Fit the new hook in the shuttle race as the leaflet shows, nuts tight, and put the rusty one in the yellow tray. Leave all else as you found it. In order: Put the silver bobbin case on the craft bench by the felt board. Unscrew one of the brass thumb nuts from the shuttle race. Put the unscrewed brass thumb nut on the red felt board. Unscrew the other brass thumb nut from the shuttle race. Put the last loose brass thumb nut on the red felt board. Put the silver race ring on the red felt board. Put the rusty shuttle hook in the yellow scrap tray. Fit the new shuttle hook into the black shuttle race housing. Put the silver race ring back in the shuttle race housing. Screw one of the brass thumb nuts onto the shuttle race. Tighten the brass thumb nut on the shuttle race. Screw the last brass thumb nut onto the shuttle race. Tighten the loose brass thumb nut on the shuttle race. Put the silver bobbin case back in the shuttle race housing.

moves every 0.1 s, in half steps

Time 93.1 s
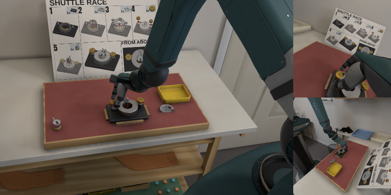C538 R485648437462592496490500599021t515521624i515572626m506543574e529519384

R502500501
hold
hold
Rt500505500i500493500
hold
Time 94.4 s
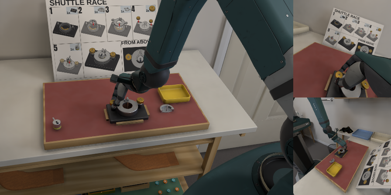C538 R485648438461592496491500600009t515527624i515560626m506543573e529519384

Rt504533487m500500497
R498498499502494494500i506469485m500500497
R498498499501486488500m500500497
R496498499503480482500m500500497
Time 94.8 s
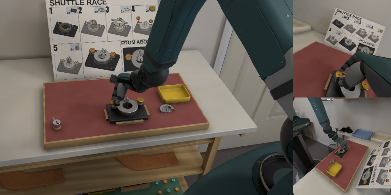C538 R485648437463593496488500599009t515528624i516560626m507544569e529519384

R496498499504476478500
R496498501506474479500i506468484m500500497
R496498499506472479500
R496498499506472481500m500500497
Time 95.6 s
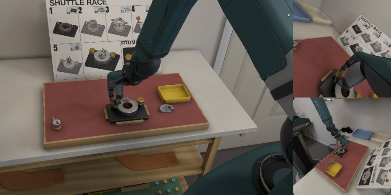C538 R485648437494600497452500588009t516528624i516560626m507544564e528518382

R497500497509472484500
R497500497511474484500
R497500497512474487500
R497500495513474485500
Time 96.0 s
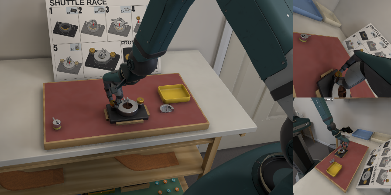C538 R485648437504600504436499577009t516529624i516560626m507545562e527518382

R499500496513472485500
R499500496513474485500
R499500496514474487500
R499500496516474488500
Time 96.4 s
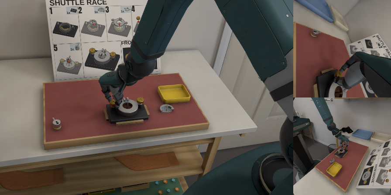C538 R484648437512598515423500563009t517529624i516560626m507545562e526518381

R500500494516474488500
R500502494518472487500
R502502494520474489500
R501502496517478490500
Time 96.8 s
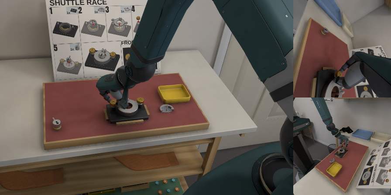C538 R484648437516594529413500549009t517529624i515560626m507545562e525518380

R501502496514482494500
R501502498507490496500t501531487
R502500499502496499500
hold
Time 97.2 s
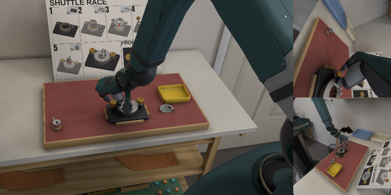C538 R484648437517591538409500540009t517529624i515560626m507545562e525518380

hold
Rt500516495i503482494
Rt500499500i500499500
Rt500498500i500502500
Rt500496500i500503499
Rt500491500i500511499m500500502
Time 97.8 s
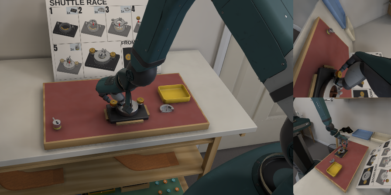C538 R485648436517591538409500540013t517526624i515564626m507545562e525518380

R500500500t499490500i500511499m500499507
Rt499494500i500508499m500499506
Rt499500500i500501500m500500506
R499500502495506503500t499503500m499500506
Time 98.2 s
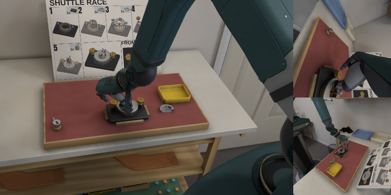C538 R484648436517591538409500540025t516519624i515573625m507544569e525518380

R501500504488516507500
R500498506478530512500i500499500
R502498507472540519500
R502498507471546523500m500500501
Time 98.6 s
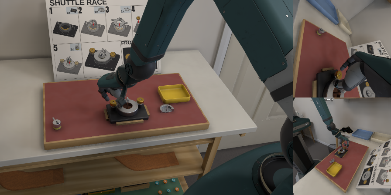C538 R484648437515596522418500557021t515522624i515572625m506543573e526518381

R505498506472548523500
R505498506474548524500
R505500506478548527500
R505500504481548528500
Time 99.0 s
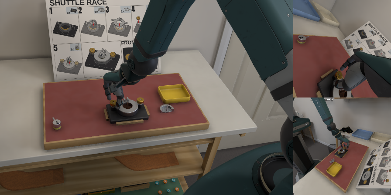C538 R485648437498600499445500584021t515522624i515572625m506543574e527518382

R508500502483548530500
R508500502486548533500
R510502503487548536500
R508502500490544535500
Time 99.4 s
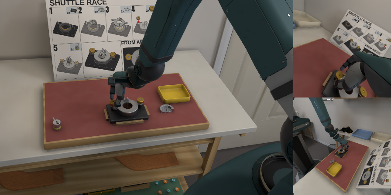C538 R485648437474596494476499597021t515522624i515572625m506543574e529518383

R508502500493536531500
R506502500496524522500
R504502499499512510500
hold
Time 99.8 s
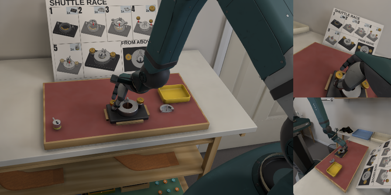C538 R486648437461592497491500600021t515522624i515572625m506543574e529519384

R500500500
hold
R500498500500500500500t500504500i500495500
hold
R500500500t500504500i500495500
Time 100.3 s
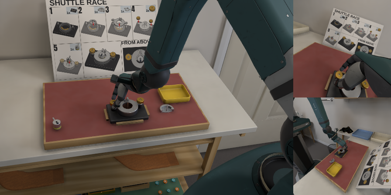C538 R486648437461592497491500600017t515524624i515569626m506543574e529519384

Rt500504500i500495500
Ri500495500
Rt500501500i500495500
Rt500498500i500494500
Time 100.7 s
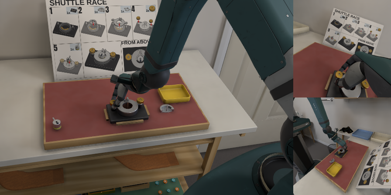C538 R485648437461592497491500600012t515526624i516564626m506543574e529519384

Ri500494500
Rt501506499i501494498
Rt502519495i503483493m500500497
Rt503530490i505473487
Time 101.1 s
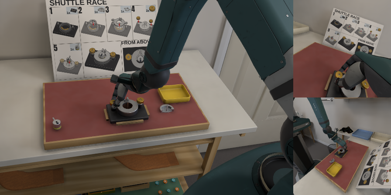C538 R486648437461592497491500600010t515528624i516561625m506544573e529519384

Rt503531488i505471485
R500498500501496496500t503531488i505470485m500500497
R498498499500490492500m500500497
R496498501502484486500m500500497
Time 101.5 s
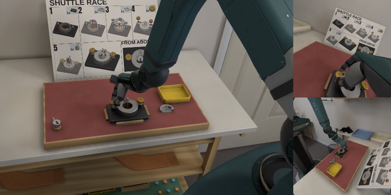C538 R485648437463593496488500599008t515529624i517560625m506544570e529519384

R496498501504478480500m500500497
R496498501504474478500
R496498501506474479500m500500497
R496498499506472479500
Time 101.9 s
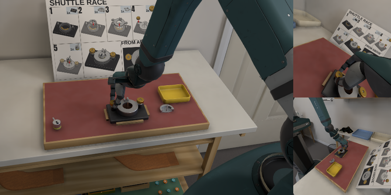C538 R485648437480598494470500595008t514529624i517560625m506544566e529518383

R496498499508472481500t505531488i504471486m500500497
R496498499507474481500
R496498499507474483500
R496500499509474484500m500501499
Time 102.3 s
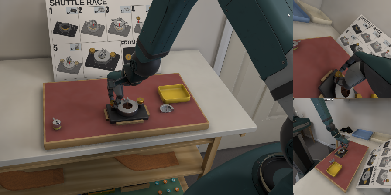C538 R485648437494600497452500588009t516529624i516560625m506544564e528518382

R497500497511472484500
R497500497511472484500
R497500497511474484500
R497500497510474486500
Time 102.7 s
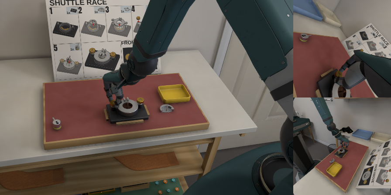C538 R485648437505600504436500577009t516529624i516560625m506545563e527518382

R497500497512474487500
R497500495514474487500
R499500496515472486500
R499500496515472485500
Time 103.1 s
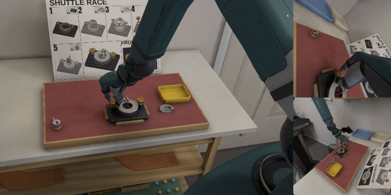C538 R485648437513598516422500563009t517529624i516561625m506545563e526518381

R499500496516474488500
R499502496518474489500
R499502496518474489500
R499502496518476489500
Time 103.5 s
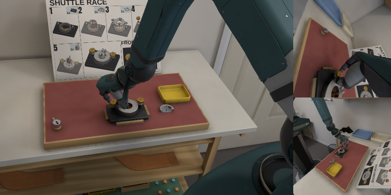C538 R484648437516595529413500550009t517529624i516561625m506545563e525518380

R501502496515480490500
R501502496512486495500
hold
hold
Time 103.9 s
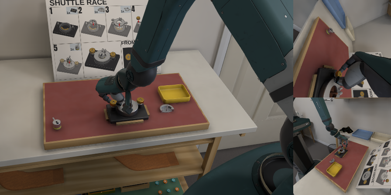C538 R484648437517591538409500541009t517529624i516561625m506545563e525518380

R500500500500500500500
Rt501530488
Rt500516495i502484494
Rt500501500i500500501
Rt501498500i500502500
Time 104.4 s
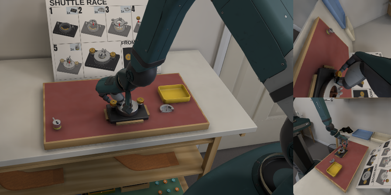C538 R484648436517591538409500541011t516528624i516563626m506545563e525518380

Rt501496500i501504500
Rt500492500i500509499m500500502
Rt499492500i499510499m500499505
Rt499492500i499506500m500500506
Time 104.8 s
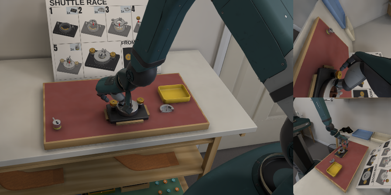C538 R484648437517591538409500541022t516521624i516572625m506544566e525518380

Rt499496500m500500506
R501500502495506503500t500501500m500500506
R501498502486516506500t500503500i500499500m500500502
R501498504478530512500m500500502
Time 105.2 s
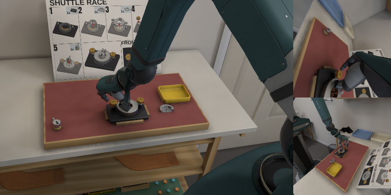C538 R485648437516594531412500547023t515521624i515572626m506544572e525518380

R502498507472540519500t500502500m500500502
R502498507471546521500m500500502
R504498507472548523500m500500502
R505500506476548524500
